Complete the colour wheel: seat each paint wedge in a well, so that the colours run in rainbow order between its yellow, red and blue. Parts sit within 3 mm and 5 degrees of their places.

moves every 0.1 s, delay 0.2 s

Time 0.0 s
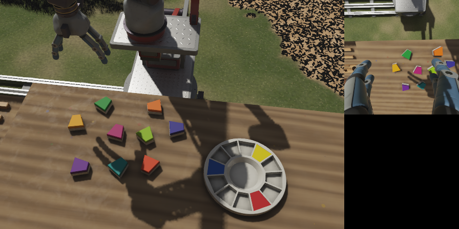C555 R428662420500600500599500488126t518426647i518574647m482574647r482426647e464549491

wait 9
R501500500
R507502499500499500500t500504500i500496500m500496500r500504500
R515505497500498500500t500507500i500493500m500493500r500507500
R524509495500497500500t500510500i500491500m500491500r500509500
R531512494500496500500t500510500i500490500m500490500r500510500
R538516494500495500500t500508500i500490500m500490500r500510500
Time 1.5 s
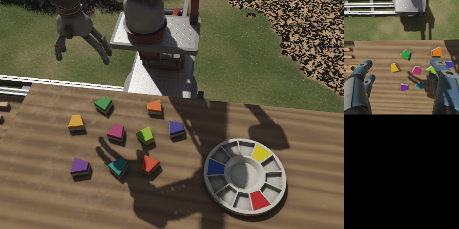C555 R430663419500600500599500489123t518430647i518569647m482569647r482431647e464549491

R541518493500494500500t500506500i500489500m500489500r500511500
R542520493500494499500t500505500i500489500m500489500r500511500
R541521493500494499500t500506500i500489500m500489500r500511500
R540523493499495499500t500507500i500496500m500496500r500504500
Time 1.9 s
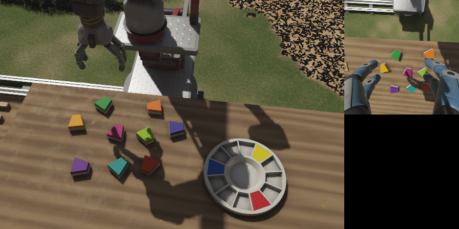C555 R445669417499600500600501496099t518442647i518557647m482557647r482443647e465549489

R539524493499495499500t500508500i500496500m500496500r500504500
R538527493500495499500t500501500i500499500m500499500r500501500
R536530494500495499500t500503500i500487499m500487499r500513499
R532533494500495500500t500499500i500500499m500500499r500500499
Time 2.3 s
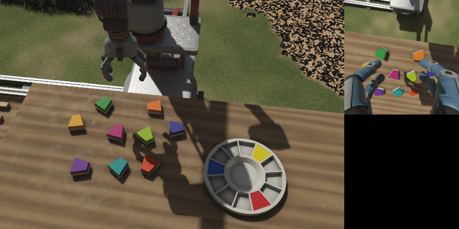C555 R462679414500600500600500504082t518450647i518548647m482548647r482452647e467550481

R528535495499496500500t500503500i500501500m500501500r500499500
R521535497500497499500t500503499
R513532499
R506525499t500501500
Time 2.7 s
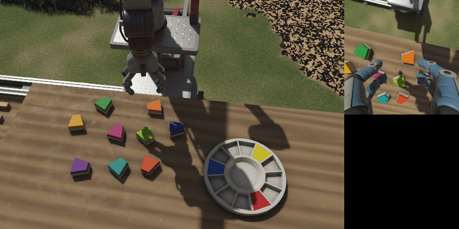C555 R475692411499600500599501511076t518451647i518544646m482544646r482456646e471554468

R503518500
R501510500499500500500
hold
hold
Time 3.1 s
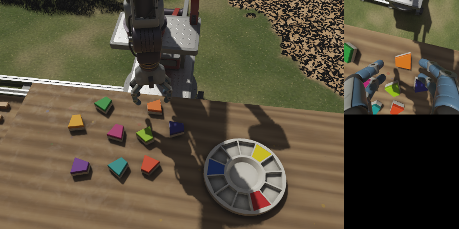C555 R479703411500600501599500512075t518454647i518545647m482545647r482455647e473558457

hold
Rt500503500i500497500m500512500r500488500
hold
Rm500516498r500484498
Rm500516497r500484497
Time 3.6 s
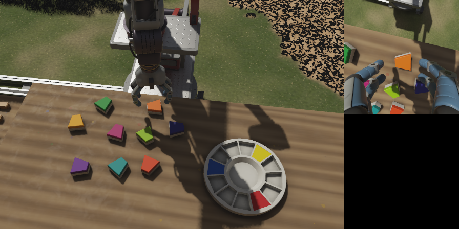C555 R479704411500600500599500512074t518455647i518545647m482548647r482452647e474558456

Rm500516496r500484496
Rm500515495r500485495
Rm500515494r500485494
Rm500512496r500488496
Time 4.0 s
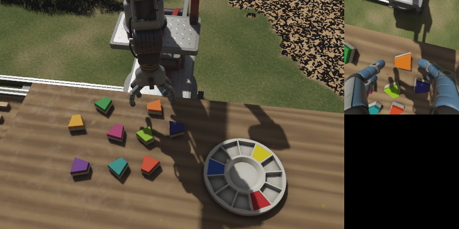C555 R479704411500600500599500512070t518457647i518543647m482568645r482432645e474558456

Rm500508497r500492497
Rm500506498r500494498
Rt500501500m500506498r500494498
Rt500502500m500506498r500494498
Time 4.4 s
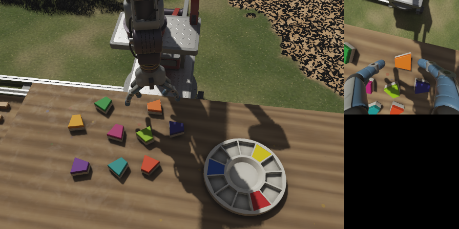C555 R479704411500600500599500512070t518457647i518543647m482583639r482417639e474558456

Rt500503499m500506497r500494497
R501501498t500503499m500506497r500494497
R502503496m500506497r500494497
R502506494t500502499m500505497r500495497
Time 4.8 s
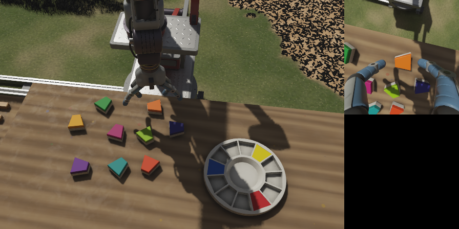C555 R479704411500600500599500512068t518459646i518543647m482591637r482409637e474558456

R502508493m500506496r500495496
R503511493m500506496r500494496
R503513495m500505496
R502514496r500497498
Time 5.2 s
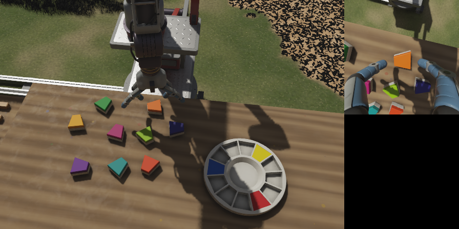C555 R480706408500600500599500512065t518462645i518543647m482598632r482402632e474560453

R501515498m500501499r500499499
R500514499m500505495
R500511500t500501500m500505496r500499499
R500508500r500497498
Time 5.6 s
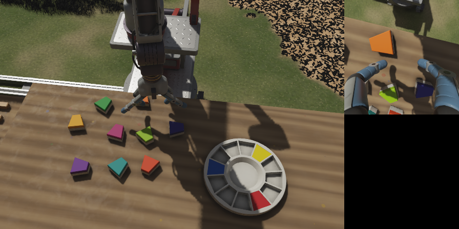C555 R481712407500600500599500512065t518462645i518543647m482600631r482397629e475563447

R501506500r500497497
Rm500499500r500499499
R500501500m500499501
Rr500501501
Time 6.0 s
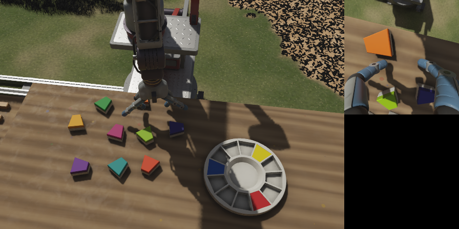C555 R481715407500600500599500512064t518463645i518543647m482604627r482396628e476566443

hold
R500499500
R500496500
R500491500
R499485500
